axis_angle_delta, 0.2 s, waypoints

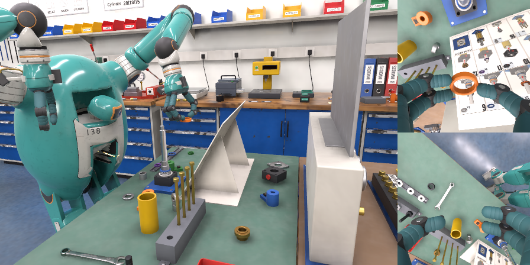R 322 -278 307, -1 0 -100, -84 54 1, 47, tips 0 -33 130, 12 31 131, -12 31 131. L 435 104 258, 29 -2 -96, 8 100 0, 31, tips 0 26 129, 12 -23 130, -12 -22 131. Base. Camera 985 -597 457, -56 79 -26, 82 57 -4

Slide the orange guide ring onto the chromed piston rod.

right position: 0.0 -0.1 0.0; rotation: 0.49 -0.87 -0.03 0.1; thumb: 0.0 0.1 0.0; index: 0.0 -0.1 0.0; middle: 0.0 0.0 0.0
left position: 0.1 -0.1 0.0; rotation: 0.89 0.42 0.17 0.2; gripper: 1.6; thumb: 0.0 -0.5 -0.2; index: 0.0 0.5 -0.2; middle: 0.0 0.5 -0.2
base: -2.3 -0.1 6.3
